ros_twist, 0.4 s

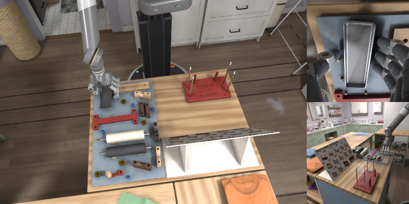R 460 -380 34, 0 0 -100, 16 99 0, 70, tips 0 -48 176, 30 45 178, 0 45 178, -30 45 178. Base. Camera 1238 -231 1055, -54 7 -84, 20 98 -4

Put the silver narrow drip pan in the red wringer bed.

twist: {linear: {x: 0.000, y: -0.001, z: -0.003}, angular: {x: 0.00, y: 0.00, z: 0.00}}
gripper: {position: 0.059}
thumb: {thumb_x: 0.000, thumb_y: 0.018, thumb_z: -0.001}
index: {index_x: 0.000, index_y: -0.014, index_z: 0.000}
middle: {middle_x: 0.000, middle_y: -0.014, middle_z: 0.000}
ring: {ring_x: 0.000, ring_y: -0.014, ring_z: 0.000}
cmd_vel: {linear: {x: 0.000, y: 0.000}, angular: {z: 0.000}}
